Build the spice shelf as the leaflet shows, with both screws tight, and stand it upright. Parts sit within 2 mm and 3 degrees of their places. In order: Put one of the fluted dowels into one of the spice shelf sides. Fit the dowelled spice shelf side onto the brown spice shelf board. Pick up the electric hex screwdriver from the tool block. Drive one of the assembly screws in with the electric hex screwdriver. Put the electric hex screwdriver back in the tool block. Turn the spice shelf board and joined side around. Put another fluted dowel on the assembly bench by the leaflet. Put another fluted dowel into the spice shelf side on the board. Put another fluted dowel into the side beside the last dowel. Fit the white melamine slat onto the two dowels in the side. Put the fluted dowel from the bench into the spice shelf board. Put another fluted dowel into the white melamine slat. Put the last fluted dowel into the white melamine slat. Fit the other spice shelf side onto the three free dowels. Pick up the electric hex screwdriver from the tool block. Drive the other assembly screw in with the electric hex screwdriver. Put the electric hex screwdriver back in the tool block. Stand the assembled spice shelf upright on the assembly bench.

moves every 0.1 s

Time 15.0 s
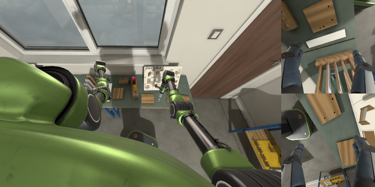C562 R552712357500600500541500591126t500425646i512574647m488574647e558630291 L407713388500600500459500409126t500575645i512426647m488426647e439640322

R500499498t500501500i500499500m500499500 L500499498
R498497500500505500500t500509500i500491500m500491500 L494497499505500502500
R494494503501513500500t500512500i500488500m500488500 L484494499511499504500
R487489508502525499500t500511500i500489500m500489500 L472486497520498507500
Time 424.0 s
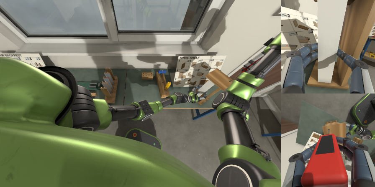C562 R657603346500600500411500454035t500474645i512526645m488527646e605609290 L631675348583500556556501417041t500528644i512469646m488469646e504641294

R499505499
hold
hold
R499505499
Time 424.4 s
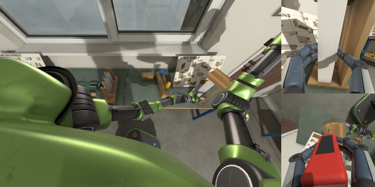C562 R657603346500600500411500453035t500474645i512526645m488528646e606609290 L631675348583500556556501417041t500528644i512469646m488469646e505641294

R499506499
hold
hold
R498506499
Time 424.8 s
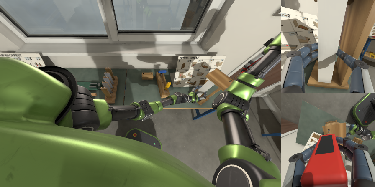C562 R658603346500600500412500453035t500474645i512526645m488528646e606609290 L631675348583500556556501417041t500528644i512469646m488469646e505641294

hold
R498506499
hold
R499506499
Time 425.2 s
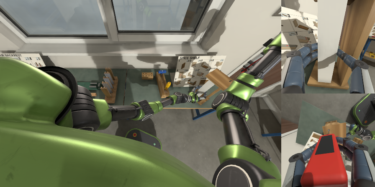C562 R657603346500600500412501453035t500474645i512526645m488528646e605609290 L631675348583500556556501417041t500528644i512469646m488469646e505641294

R499506499
hold
R499506499
hold
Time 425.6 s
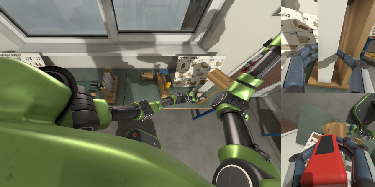C562 R657604346500600500412501453035t500474645i512526645m488528646e605610290 L631675348583500556556501417041t500528644i512469646m488469646e505641294

R499506499
hold
R498506499
R498506499
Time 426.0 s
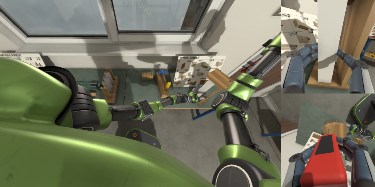C562 R657604346500600500412500453035t500474645i512526645m488528646e605610290 L631675348583500556556501417041t500528644i512469646m488469646e505641294

R498506499
R499506499
R499506499
R499506499
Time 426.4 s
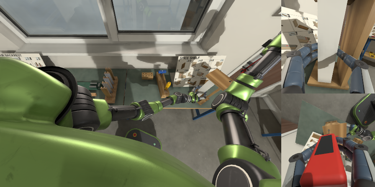C562 R657604346500600500412500453035t500474645i512526645m488528646e605610289 L631675348583500556556501417041t500527644i512469647m488469646e505641294

hold
R499506499
R499506499 Li500534487m500535485
hold
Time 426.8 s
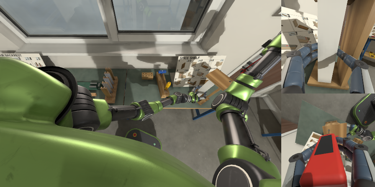C562 R657605346500600500412500453035t500474645i512525645m488528646e605610289 L631675348583500556556501417041t500527644i512469647m488469646e505641294

R499506499
hold
R499506499
hold
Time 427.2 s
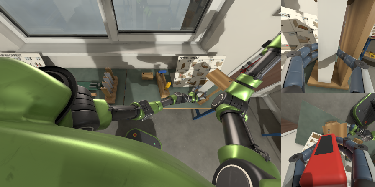C562 R657605346500600500412500453036t500474645i512525645m488529646e605610289 L631675348583500556556501417041t500527644i512469647m488469646e505641294

R498506499
R498507499
hold
Ri500471490m500464484
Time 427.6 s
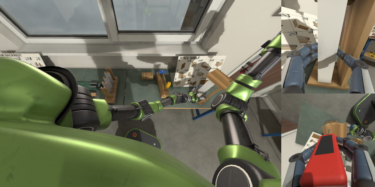C562 R657605346500600500412500453035t500474645i512526645m488528646e605611289 L631675348583500556556501417041t500527644i512469647m488469646e505641294

R499507499
hold
hold
R499508499
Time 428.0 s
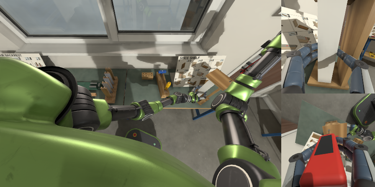C562 R657605347500600500412500453036t500474645i512525645m488529646e605611289 L631675349583500556556501417041t500527644i512469647m488469646e505641294

hold
hold
hold
hold
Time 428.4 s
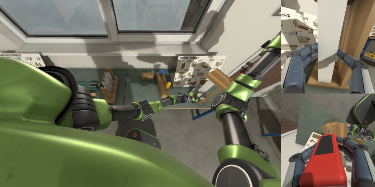C562 R658605347500600500412500453036t500475645i512526645m488529645e605611289 L632675349583500556556501417041t500527644i512469647m488469646e505641294

hold
hold
hold
hold
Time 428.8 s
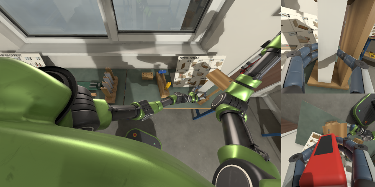C562 R657605347500600500412500453036t500475645i512525645m488529645e605611289 L631675349583500556556501417041t500527644i512469647m488469646e505641294

hold
hold
hold
Lt500466486
